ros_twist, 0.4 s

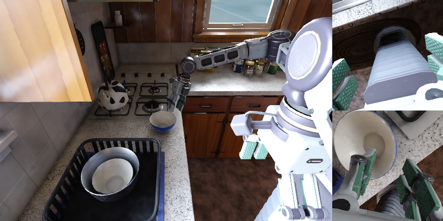R 483 -605 125, 25 13 -96, -85 -45 -29, 45. L 351 -7 356, 0 0 -100, 0 -100 0, 112. Camera 530 166 643, 0 -82 -58, -100 0 0

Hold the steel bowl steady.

right_twist: {linear: {x: 0.004, y: 0.003, z: -0.100}, angular: {x: -0.03, y: 0.06, z: 0.00}}
right_gripper: {position: 0.045}
left_twist: {linear: {x: 0.001, y: -0.001, z: 0.000}, angular: {x: 0.00, y: 0.00, z: 0.00}}
left_gripper: {position: 0.112}
